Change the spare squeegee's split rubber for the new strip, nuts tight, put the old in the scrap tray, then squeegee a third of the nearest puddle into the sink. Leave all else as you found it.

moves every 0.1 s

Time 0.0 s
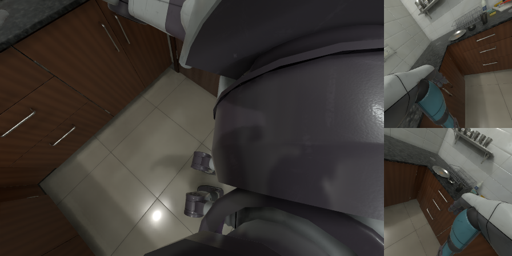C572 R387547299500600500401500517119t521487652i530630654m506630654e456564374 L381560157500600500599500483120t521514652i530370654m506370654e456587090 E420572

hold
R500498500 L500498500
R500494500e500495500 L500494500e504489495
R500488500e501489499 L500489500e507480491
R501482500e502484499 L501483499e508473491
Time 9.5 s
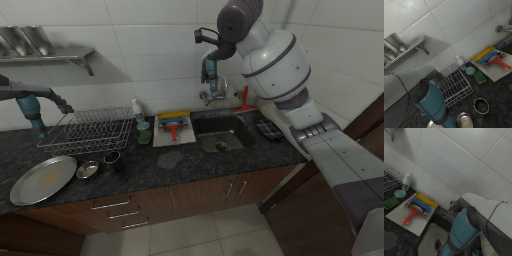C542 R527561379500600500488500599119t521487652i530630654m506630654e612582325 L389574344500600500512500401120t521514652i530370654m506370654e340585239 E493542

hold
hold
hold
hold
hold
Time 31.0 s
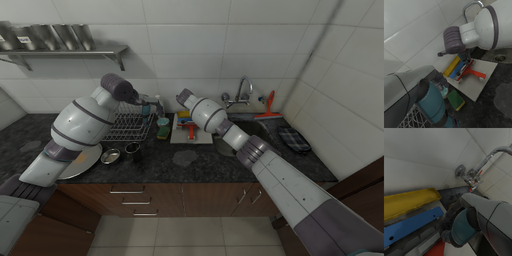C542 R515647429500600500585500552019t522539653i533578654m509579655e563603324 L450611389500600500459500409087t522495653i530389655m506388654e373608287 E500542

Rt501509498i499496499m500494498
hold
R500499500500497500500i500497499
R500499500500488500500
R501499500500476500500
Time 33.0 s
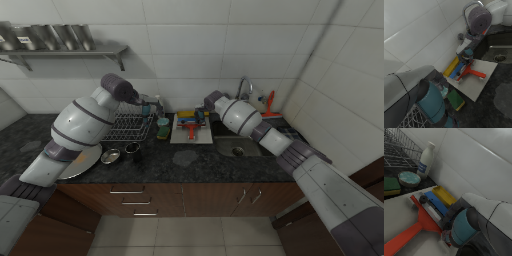C542 R516647429500600500464500593019t523539653i534578654m509578655e598601316 L450611389500600500459500409087t522495653i530389655m506388654e373608288 E500542

R499500500500503500500i500501500m500501500
R499501499500508500500t500500499i500501500e499500501
R499500499500524500500i500502500m500501500
R498500499500539500500t500497500i500504500m500504500
R498501500500549499500t500496500i500504500m500504499
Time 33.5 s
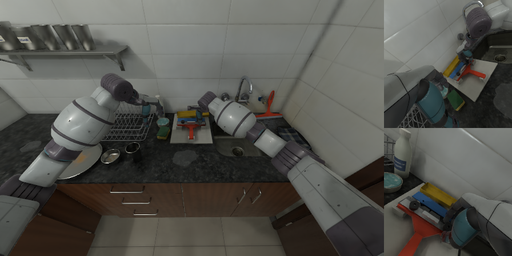C542 R515647429499600499503501600024t523536653i533581655m509581655e594603317 L450611389500600500459500409087t522495653i530389655m506388654e373608288 E500542

R498500501500557499500t500497500e451505513
R498499501500562499500i500501500
R497499501500564498500t499499500
R497501500499551497500t499503500i500497500m500497500e436491516
R497500499499527497500i500495500m500496500
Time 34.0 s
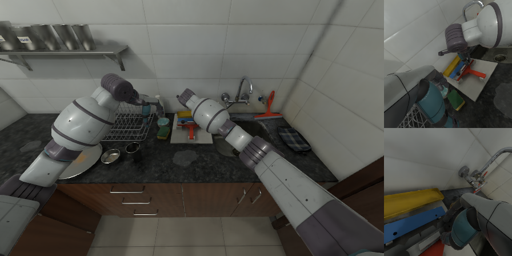C542 R515647429498600500584502554027t522535653i533582655m509582654e566603323 L450611388500600500459500409087t522495653i530389655m506388654e374608287 E500542

Rm500501500
Rt500503500i500495500
Ri500501500
Rt500502501
Rt500501500i500498499m500498500
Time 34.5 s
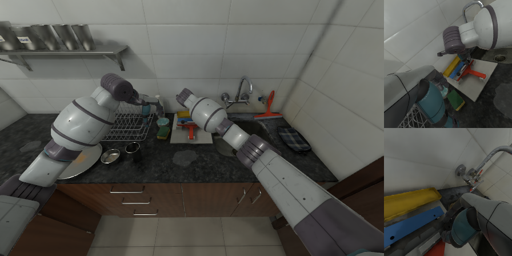C542 R514647429499600500585501552023t522538653i533580655m509584654e563602324 L450611389500600500459500409087t522495653i530389655m506388654e373608288 E500542

Rt500505499i500494499m500496499
Rm500495499
Rt500503499m500497500
R500500500500494500500t500505498
R501500500500484500500t500506498i499496499m500497499
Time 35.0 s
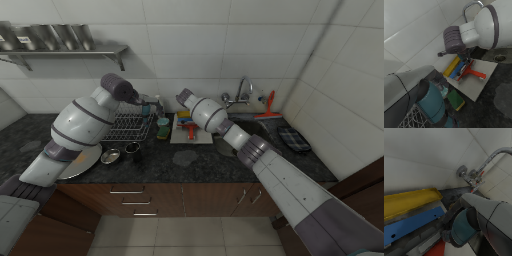C542 R514647429500600499582501557018t522540652i534576654m509581654e564602324 L450611388500600500459500409087t522495653i530389655m506388654e373608287 E500542

R502500500500473500500t500507498
R503500500500463500500
R502499500500457501500t500509498i499496499m500496499e551502488
R502499499500455501500t501510497i499495498
R502499499500455502500t501511497m500495498
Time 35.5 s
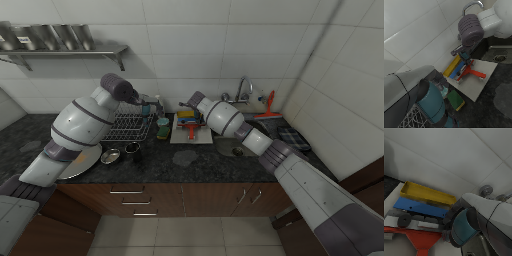C542 R515647429502600499528500596017t522540652i533576654m509580654e583604320 L450611388500600500459500409087t522495653i530389655m506388654e373608288 E500542

R502500499500455502500t501511497i499494498m500494498e541494489
R502499500500457502500t500511497
R502499500500460502500
R501499501500471503500t500506498i500497499m500497499
R501499501t499500500i500501500m500500499
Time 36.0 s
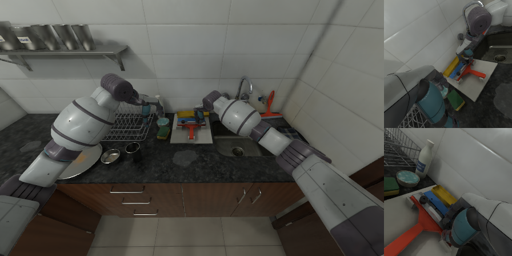C542 R515647429501600500465501594017t523540652i534576654m509580654e597600317 L450611389500600500459500409087t522495653i530389655m506388654e373608287 E500542

R500500501500499501500t500499500m500501500
R499500500500503501500m500501500
R499500500500513500500t500499500i500501500m500501500
R500501500500529500500m500501500
R499501500500542500500t500498500i500503500m500503500e477508505
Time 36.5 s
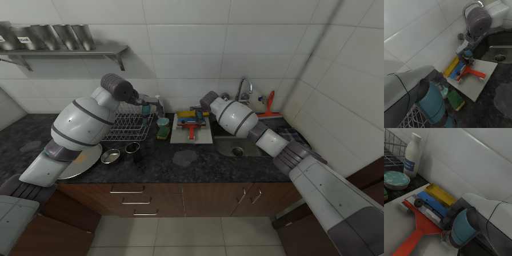C542 R515647429499600499492501600021t523538653i534578654m509582654e595602317 L450611389500600500459500409087t522495653i530389655m506388654e373608288 E500542

R498500500500552499500
R498499501500559499500i499502500m500501500
R497499501500563498500m500499500e434500517
R498499501500563497500t499499500i500502500m500500501
R498498500500544497500t499503501m500497501
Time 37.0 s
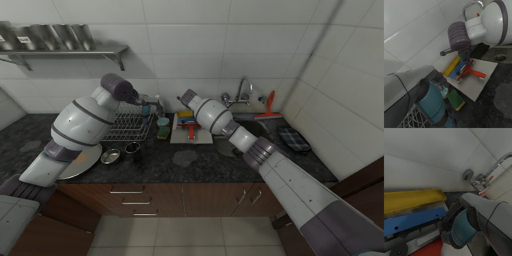C542 R515647429497600500575502567025t522537653i533581654m509584654e570604323 L450611388500600500459500409087t522495653i530389655m506388654e373608288 E500542

R499500499500520497500m500496500
Ri500501500m500500499
R501499499t500501499i500498500m500498499
Rt500505498i500496500m500497499
Rt501509497i499494499m500495499
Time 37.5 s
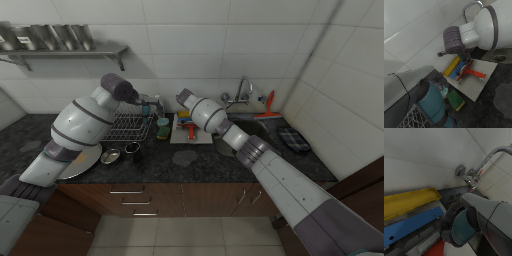C542 R514647429500600500585500552020t522540653i534581654m509580654e563603324 L450611389500600500459500409087t522495653i530389655m506388654e373608288 E500542

Rm500496499
Rt501509498i499495499m500495499
hold
Ri500494499
R501500500500492500500t501510497m500495498
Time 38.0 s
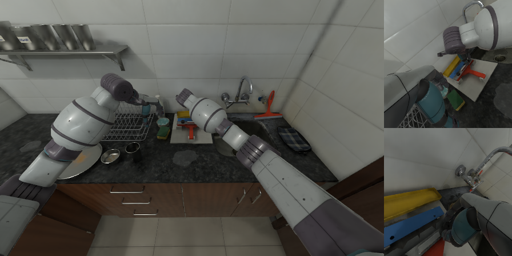C542 R514647429500600500585500553018t522541653i534579655m509579654e563603324 L450611388500600500459500409087t522495653i530389655m506388654e373608288 E500542

R501500500500481500500t501511497i499494498m500494498e525502496
R502500500500469501500i499493498
R501500500500461501500t500512496
R501501499500456501500e550502488
R501500499500455501500
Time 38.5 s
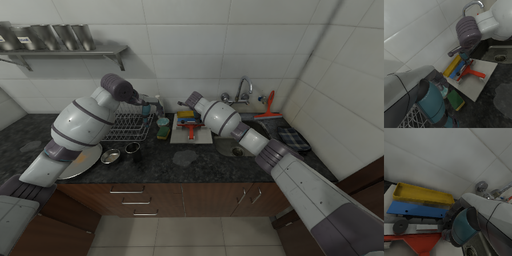C542 R515647429501600500539500592017t522541652i534579654m509579654e580604321 L450611389500600500459500409087t522495653i530389655m506388654e373608288 E500542

R501500499499454502500t500512497
R501500499499455502500
R501500500500458502500e531491493
R500500500500462502500t501510497i499494498
R500500500500475502500t500504499i500498500m500498500
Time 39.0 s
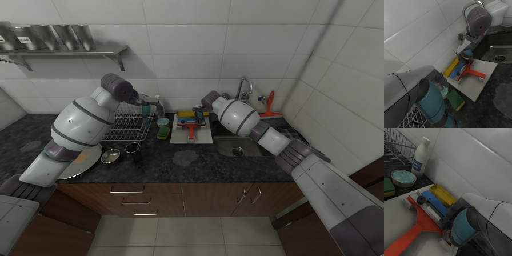C542 R515647429501600500468501595017t522541653i534579654m509579654e597600317 L450611389500600500459500409087t522495653i530389655m506388654e373608288 E500542

R500500500500491502500t500500499i500501500m500501500
R499500500500501502500t500499500
R499500500500505501500i500501500m500501500
R499500500500518500500i500501500m500501500
R499500500499534500500t500499500i500503500m500503500
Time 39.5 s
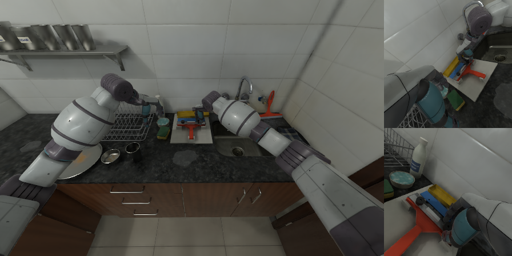C542 R515647429499600500481500598022t521538653i534581654m509581654e597601317 L450611389500600500459500409087t522495653i530389655m506388654e373608288 E500542

R498501499499545500500t500498500i500503500m500503500e472509507
R498500500500554499500t501497500m500503500
R498499501500560498500t500496500m500501500e443503516
R497498502500564498500
R498498501500559497500t500502500i500498500m500498500
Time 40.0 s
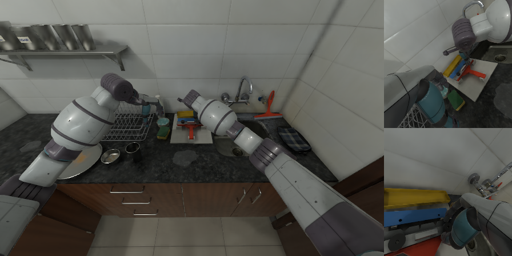C542 R515647429497600499564502577028t522535653i534583654m509584654e575604322 L450611389500600500459500409087t522495653i530389655m506388654e373608288 E500542

R498500499500537497500t500504500i500495500m500495500
hold
Rt499500500i499500500m500499500
Rt500502499i499500499m500499499
Rt500507498i499497499m500498498
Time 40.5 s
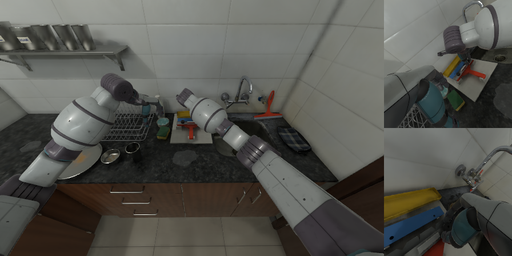C542 R514647429499600500585501553022t522538653i533580654m509580654e563603324 L450611389500600500459500409087t522495653i530389655m506388654e373608288 E500542

Rt501514497i499493499m500494498
Rt501510498i500494499m500495499
hold
R500500500t501509497i499494498
R500500500500498500500t501510497i499493498m500495498e503497501
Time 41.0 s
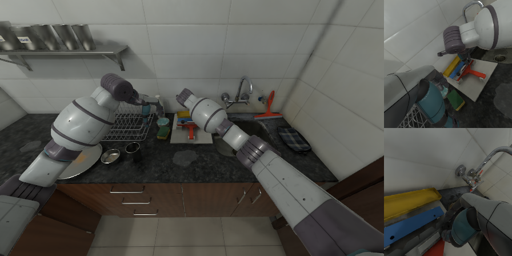C542 R514647429500600500585500553018t522540653i534579654m509579654e563603324 L450611389500600500459500409087t522495653i530389655m506388654e373608288 E500542

R500500500500489500500e515499499
R501499500500478500500t500511497m500494498
R501500499500466500500
R502499499500459501500t501512497
R502500499500455501500e551501488
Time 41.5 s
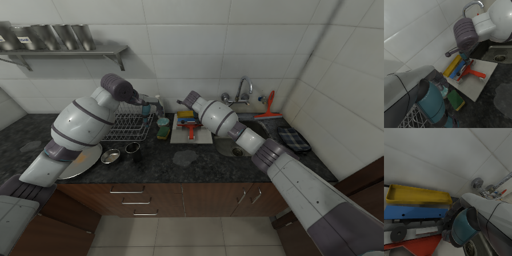C542 R515647429501600500549500587018t522540653i534579654m509578654e577604321 L450611389500600500459500409087t522495653i530389655m506388654e373608287 E500542

R501500500500455501500
R501500500500455502500
R501500500500456502500e536492491
R501500500500458502500
R501500500500465502500
